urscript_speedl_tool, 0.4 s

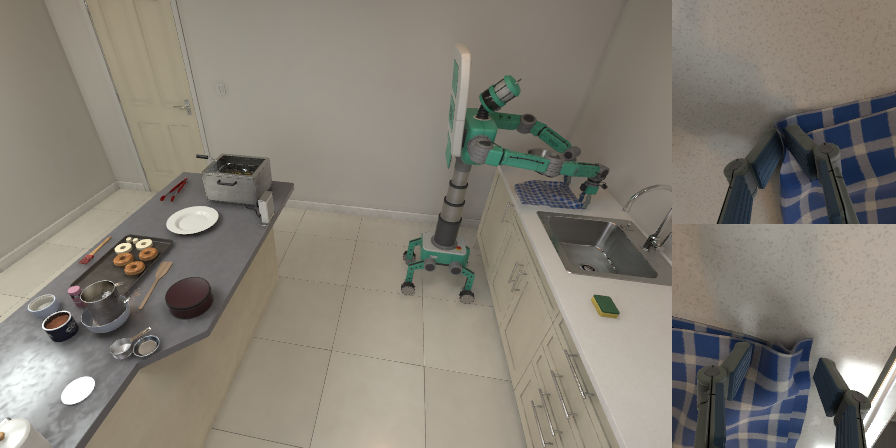R 1482 1083 1752, 0 100 0, -19 0 -98, 57. L 1523 1087 2001, 20 98 -4, -19 0 -98, 4. Base. Camera 1107, 1 58 81, 100 -1 0

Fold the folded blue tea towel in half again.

speedl(in_tool([-0.006, -0.076, -0.043, 0.00, 0.00, 0.00]), a=5) # right
rq_move(117) # right
speedl(in_tool([0.000, 0.000, 0.000, 0.00, 0.00, 0.00]), a=5) # left
rq_move(255) # left
set_base([0.000, 0.000, 0.000])
